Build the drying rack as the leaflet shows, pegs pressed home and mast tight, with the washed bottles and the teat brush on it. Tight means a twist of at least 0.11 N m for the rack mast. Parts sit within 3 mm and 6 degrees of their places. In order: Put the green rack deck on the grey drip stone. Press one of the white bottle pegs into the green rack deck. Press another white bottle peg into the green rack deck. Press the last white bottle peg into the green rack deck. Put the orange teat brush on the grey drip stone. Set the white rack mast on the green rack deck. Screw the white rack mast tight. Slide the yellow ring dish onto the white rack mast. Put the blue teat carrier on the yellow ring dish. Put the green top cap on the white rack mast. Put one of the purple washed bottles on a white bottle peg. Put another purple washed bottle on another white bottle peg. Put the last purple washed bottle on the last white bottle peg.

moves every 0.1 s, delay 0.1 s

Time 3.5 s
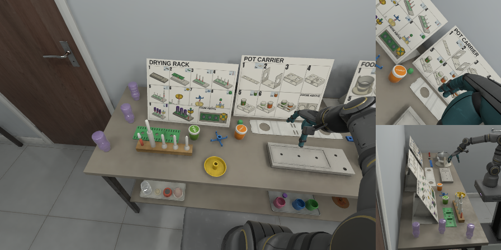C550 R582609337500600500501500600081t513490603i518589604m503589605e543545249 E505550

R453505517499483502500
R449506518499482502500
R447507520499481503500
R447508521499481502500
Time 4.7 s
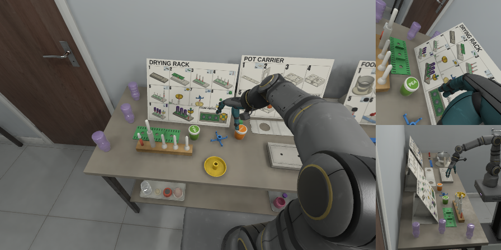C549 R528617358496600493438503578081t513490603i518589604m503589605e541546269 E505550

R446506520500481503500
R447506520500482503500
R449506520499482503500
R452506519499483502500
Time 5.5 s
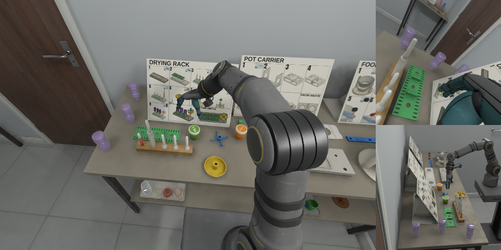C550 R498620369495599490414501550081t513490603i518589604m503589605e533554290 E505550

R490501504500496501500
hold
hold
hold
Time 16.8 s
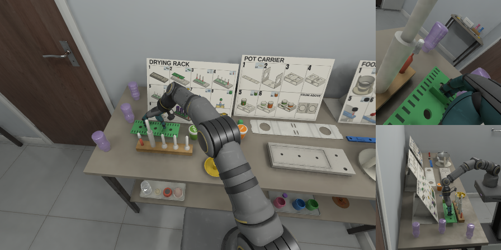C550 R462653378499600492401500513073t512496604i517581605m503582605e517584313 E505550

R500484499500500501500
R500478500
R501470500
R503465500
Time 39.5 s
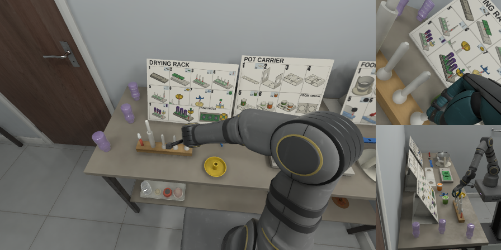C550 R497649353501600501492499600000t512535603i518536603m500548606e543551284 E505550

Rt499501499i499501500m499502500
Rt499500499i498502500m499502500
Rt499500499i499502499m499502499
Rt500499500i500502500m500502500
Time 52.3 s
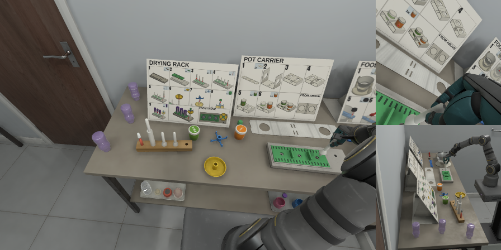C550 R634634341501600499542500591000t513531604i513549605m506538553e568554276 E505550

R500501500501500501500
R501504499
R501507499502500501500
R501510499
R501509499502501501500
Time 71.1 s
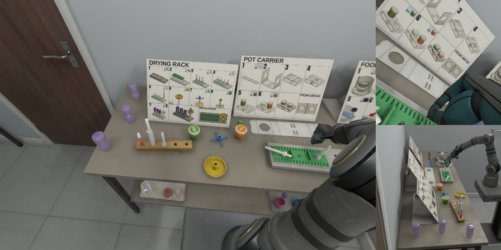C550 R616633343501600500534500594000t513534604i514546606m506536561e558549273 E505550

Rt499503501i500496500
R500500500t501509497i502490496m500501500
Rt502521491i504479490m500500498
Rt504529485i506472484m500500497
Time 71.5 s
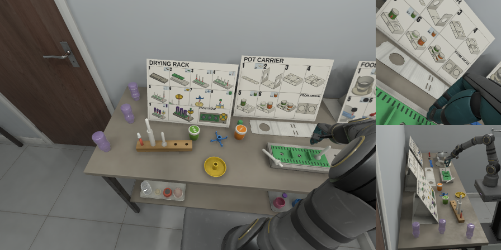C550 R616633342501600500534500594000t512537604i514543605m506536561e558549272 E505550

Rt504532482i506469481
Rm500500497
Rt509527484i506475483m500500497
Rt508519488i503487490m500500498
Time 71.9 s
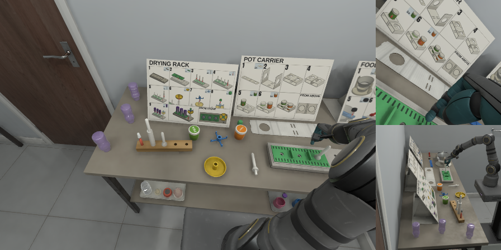C550 R616633342501600500534500594000t508548599i517526597m506538559e558549272 E505550

Rm500500498
Rt508517490i502490493m500500498
Rm500500498
Rm500500498
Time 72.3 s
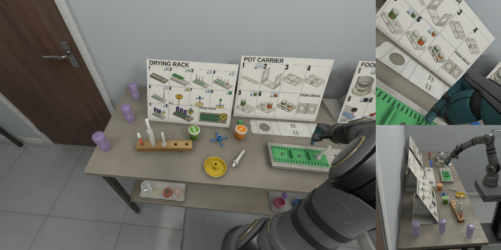C550 R616633342501600500534500594000t509551598i518524597m505540558e558549272 E505550

Rt505500501i499505503m500499499
Rt505499502m500498500
Rt505498502i499507504
Rt504495503i498510505m500498500
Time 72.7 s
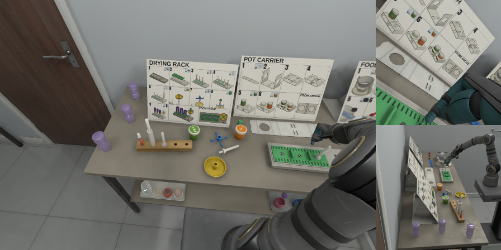C550 R616633342501600500534500594000t509548600i517526598m505540559e558549272 E505550

Rt504489505i497516507m500497500
Rm500497501
Rt509521487i504484489m500499499
Rt509524485i504481486m500500497
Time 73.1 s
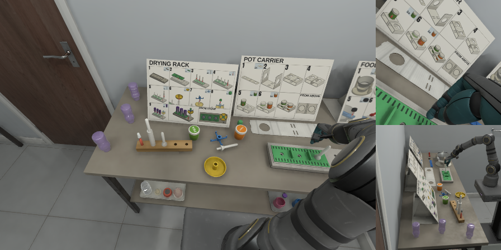C550 R616633342501600500534500594000t507545601i516531601m505538559e558549272 E505550

Rt508520488i503484489
Rt505489505i497516507m500499499
Rm500497501
Rm500497502
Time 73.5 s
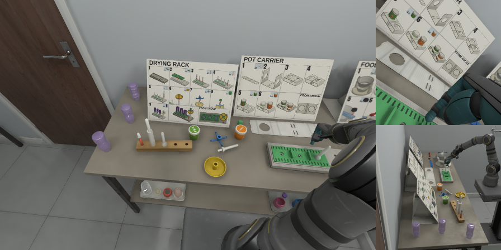C550 R616633342501600500534500594000t507543602i516533601m505538558e558549272 E505550

Rt509524486i504480487m500499499
Rt508518489i503486491
Rt505507497i500502501m500499508
Rt501479506i496533509m499507530
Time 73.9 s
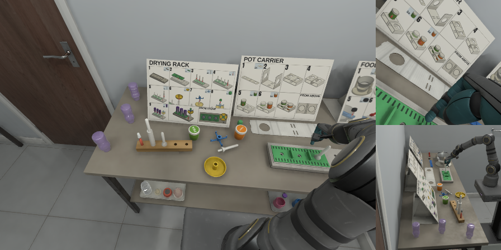C550 R616633342501600500534500594000t507547599i517529599m505537559e558549272 E505550

Rt499455506i498552507m498531544
Rt503454504i501552503m499546539
Rt505463499i503531498m499545519
Rt505478497i503515497
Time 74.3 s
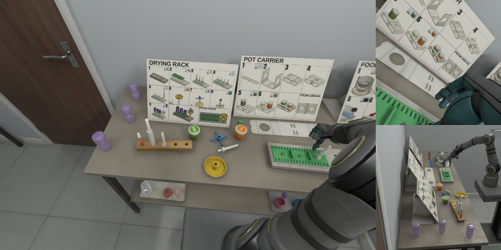C550 R616633342501600500534500594066t510502606i516583606m503578606e558549272 E505550

Rm500512499
Ri501504499
hold
R498500501500499500500t500507501i500494501m500494500
R493500502500498501500t500511501i500489501m500488500
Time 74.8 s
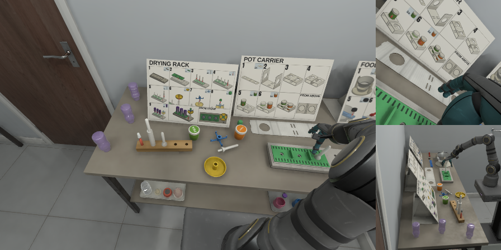C550 R615633343501600500534500594081t513492604i518587605m503588605e558549272 E505550

R486499503500495501500t500513500i500487500m500488500
R478499505500493501500t500511500i500489500m500488500
R470498507500490501500t500511500i500489500m500488500
R461498508500488501500t500513500i500488500m500488500
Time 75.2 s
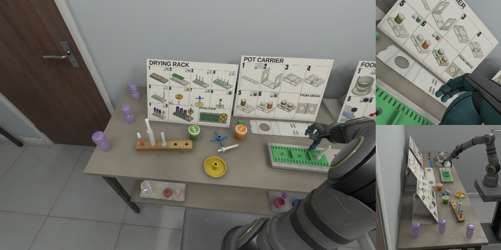C550 R609633344500600500527500596052t513507605i518571606m503572605e556548271 E505550

R454498510500485502500t500503500i500496500m500495500
R449498511500484502500t501509499i500496499m500498499
R446498512500483502500t500501500i500497500m500498500
R445498512500482502500t500503500i500496500m500495500
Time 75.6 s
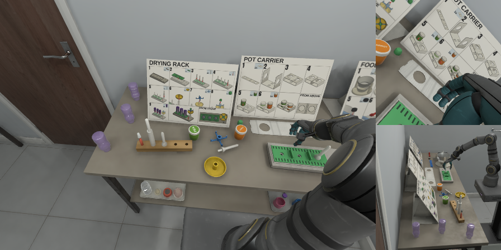C550 R592632347498600500509500600036t513516604i518564605m503566605e551547270 E505550

R445499512500482502500t500502500
R446500512500481502500t501510498i500494499
R447504513500482503500t500501500i500499500
R449509513500484503500t500506499i500496499m500497499
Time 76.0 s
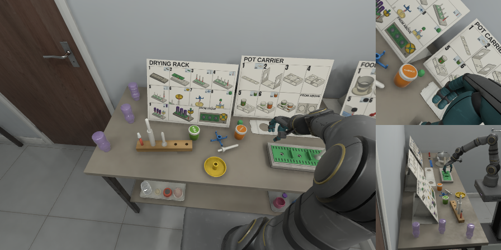C549 R577633351497600499491500600027t513521604i517559605m503561605e548547269 E505550

R449515514500486503500t499497501i500502500m500500501
R451521515500487502500m500500501
R455526514500488502500i500503501
R462531512500490502500t500498500
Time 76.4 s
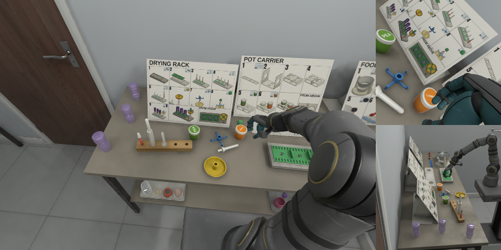C549 R559638356494600498474500596029t513519604i518560605m503561606e550548274 E505550

R472533508500493502500
R483534504500496501500m500500499
R492530501
R498523500
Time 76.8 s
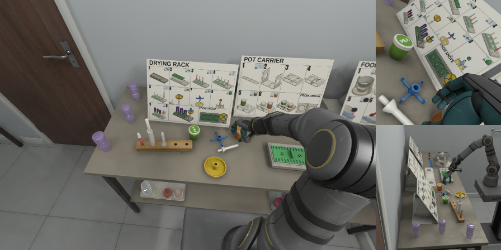C550 R550649358493600497466500594031t513518604i518561606m503561605e555551281 E505550

R500515499
hold
hold
hold
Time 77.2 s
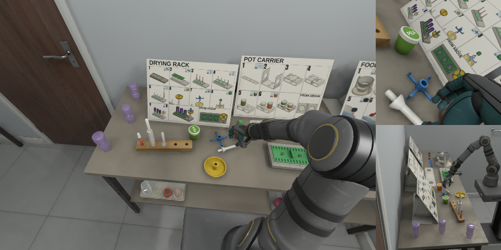C550 R549654358493600498466500594031t513518604i518561606m503561605e557552283 E505550

hold
R500502501e497501503
R500505501
R499508501499500501500
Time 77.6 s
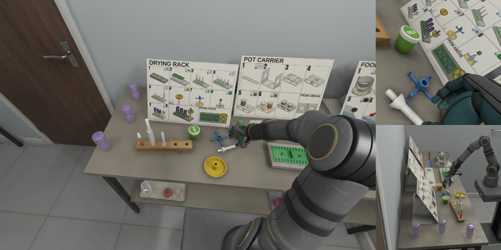C550 R549655358493600498466500594031t513518604i518561606m503561605e556553283 E505550

R500511500
R500515500499499502500
R501517500
R501517499500499502500
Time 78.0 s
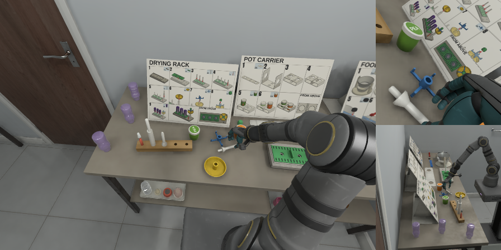C550 R549660358491600496465500594031t513518604i518561606m503561605e559555286 E505550

R500514499500500502500
R500511499
R500508500
R500505500
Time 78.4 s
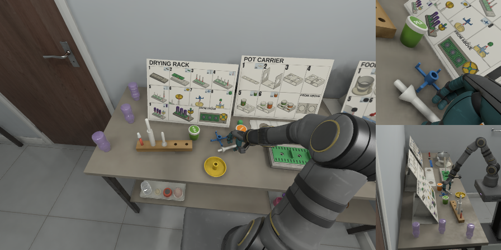C550 R549664358489599496465500594031t513518604i518561606m503561605e563557288 E505550

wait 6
R500500500
hold
hold
hold
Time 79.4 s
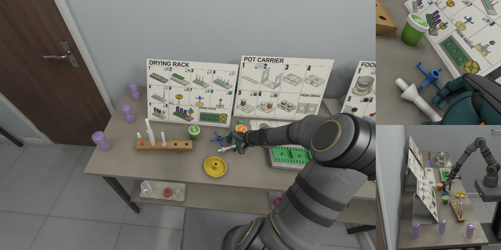C550 R549665358489599496465499594031t513518604i518561606m503561605e563558288 E505550

hold
hold
R500501500
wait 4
R500501501
hold
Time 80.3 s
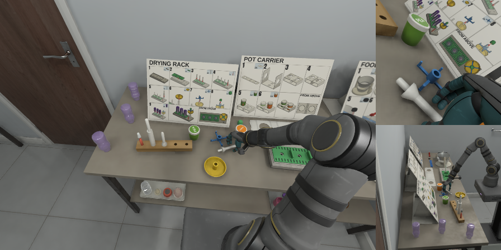C550 R549665358489599497465499594031t513518604i518561606m503561605e564558289 E505550

hold
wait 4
R501501500
hold
hold
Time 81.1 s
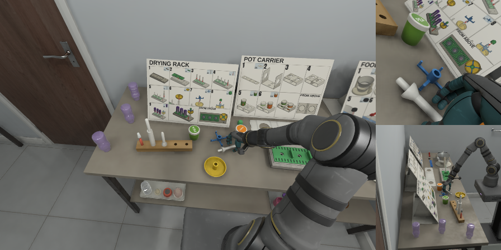C550 R549666358489599497465499594031t513518604i518561606m503561605e564558289 E505550

R500501500
Rm500501501
hold
hold
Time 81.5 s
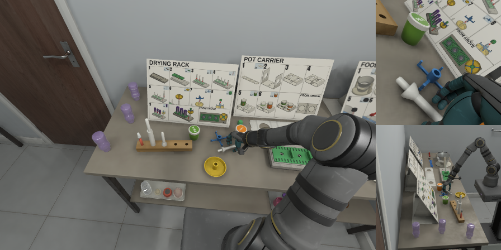C550 R549666358489599497465499594031t513518604i518561606m503561605e564558289 E505550

Rt500505500i500494500m500496501
hold
Ri500494500m500495500
Rt500504500i500494500m500495500
Rt500504500i500494500m500495500
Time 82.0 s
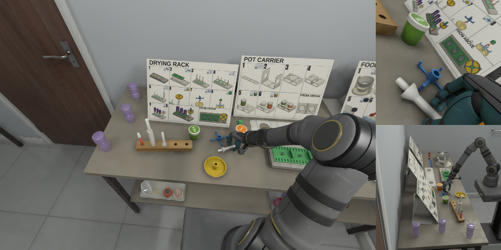C550 R549666358489599497465499594020t513523604i518554606m503556605e564558289 E505550

Ri500494500m500495500
Rt500503500i500494499m500495500
Rt500504500i500494499m500495500
Rt500504500i500495500m500496500
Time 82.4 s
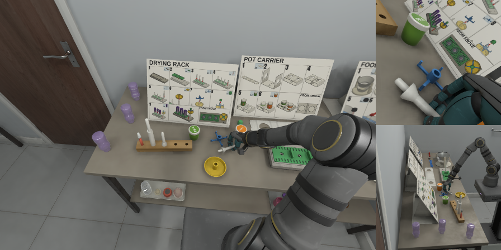C550 R549666358489599497465499594010t513526605i518547606m503549605e564558289 E505550

Rt500499500i500499500m500496500
Rt500502499i500498499m500501500
Rt501507498i500496498m500500499
Rt501512497i500494498m500499500
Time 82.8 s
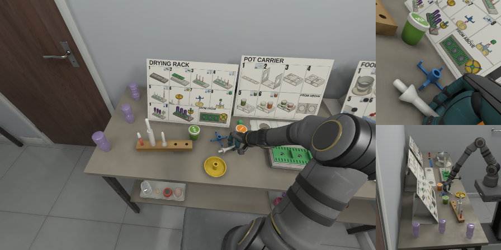C550 R549666358489599497465499594009t513526604i518547605m503548604e564558289 E505550

Rt501513496i499492497m500498499
hold
Rt501511497m500497499
hold
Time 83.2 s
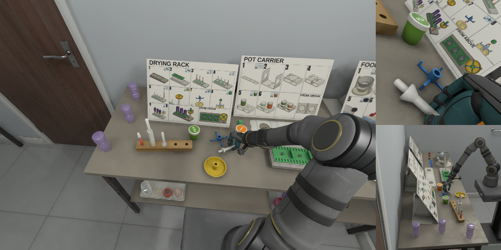C550 R549666358489599497465499594007t513528604i517547606m503548604e564558289 E505550

hold
R500498500
R501496500
R501493500
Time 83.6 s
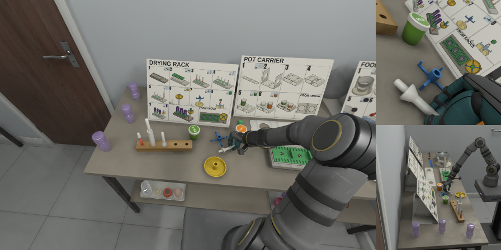C550 R549665358489599497465500594007t512527604i517547606m503548605e564558289 E505550

R501490500
R500489500
R500489500
R500489500
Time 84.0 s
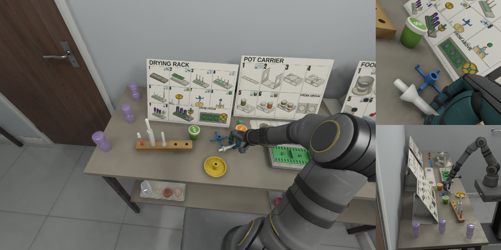C550 R549661358489599497465499594007t512527604i517547606m503548605e561556287 E505550

R500490500
R500491501
R500493501
R500495501
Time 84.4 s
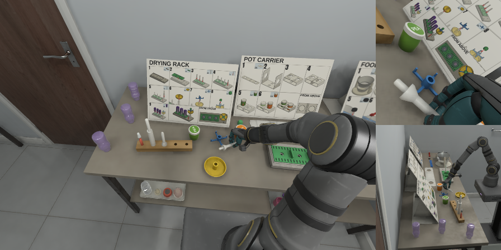C550 R549659358489599497465499594007t512527604i517547606m503548605e559554286 E505550

hold
hold
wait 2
Re508502498
Re516503495
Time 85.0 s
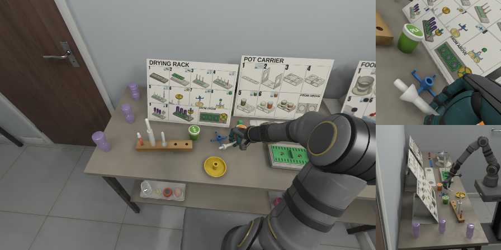C550 R549658358489599496465500594007t512527604i517547606m503548605e559554285 E505550

R501500500e522505493
Re523506493
Re522507493
Re521508493
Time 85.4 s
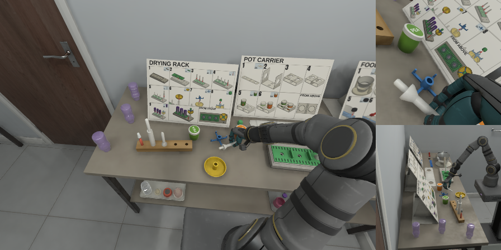C550 R549658358489599496465500594007t512527604i517547606m503548605e567556283 E505550

Re519508493
Re518508494
R500498500e515506495
R500495500
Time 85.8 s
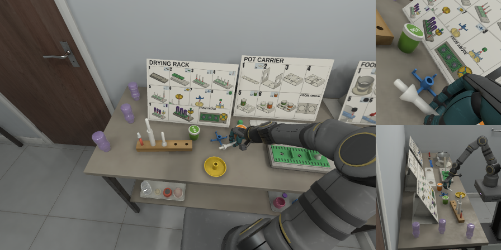C550 R548658358489599496465500594007t512527604i517547606m503548605e572558280 E505550

R500491500
R500486501
R501480500
R502473500
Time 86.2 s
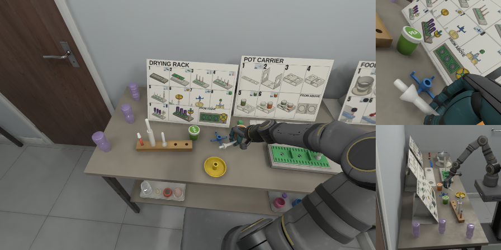C550 R548654358489599497465499594007t512527604i517547606m503548605e571556278 E505550

R505470500500499500500
R508473499503498497500
R512480498507496494500
R518486496510495490500
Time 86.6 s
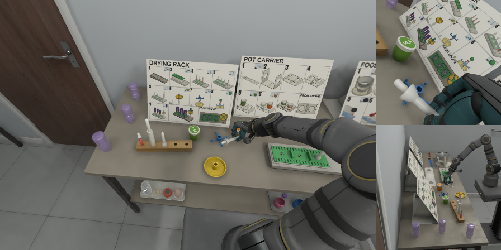C550 R551646358491600498464498593007t512527604i517547606m503548605e567553273 E505550

R524490496513493488500
R527492495514493487500
R528493495515493486500
R528493495515493486500
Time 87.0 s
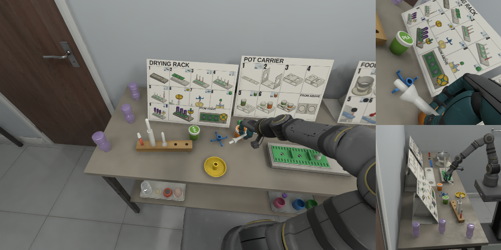C550 R559642356505599513456490589007t512527604i517547606m503548605e571553264 E505550

R528493495515492486500
R528493495514492486500
R529493495515493486500
R528493495515493486500
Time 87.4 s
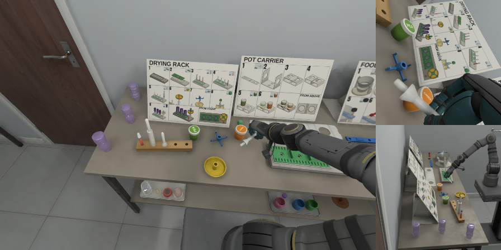C550 R569639355521592533444483581007t512527604i517547606m503548605e578557254 E505550

R529493495515493486500
R528493496515493486500
R529494495514493486500
R528496495515493486500
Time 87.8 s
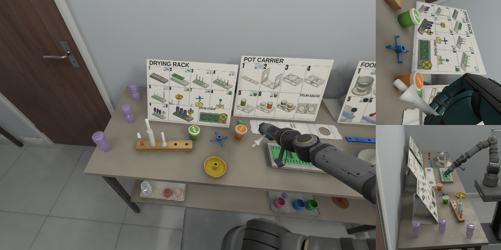C550 R580637354531580551435479573007t512527604i517547606m503548605e587567243 E505550

R528497493514493486500
R527498493515493486500
R528499492515493485500
R528500491515493485500
